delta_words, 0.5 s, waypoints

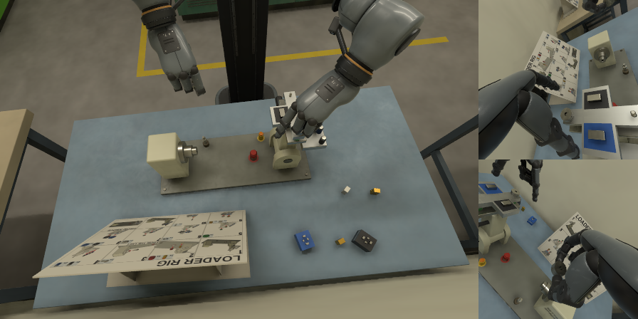R -132 431 374, 0 100 0, 35 0 -94, 10, tips 18 28 108, 25 63 109, 6 45 64, -14 43 56. L 117 456 279, -4 100 -2, 81 4 58, 70, tips 16 12 122, 29 -105 123, 6 -44 77, -13 -40 67. Base. Camera 752, -5 92 40, 100 5 0

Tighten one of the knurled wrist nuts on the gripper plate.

R right 0 close 10t501505498i500495498m500500500r500500500 L down 3 near 1 close 28t500481502i498519502m500501498r500500500 B500500500
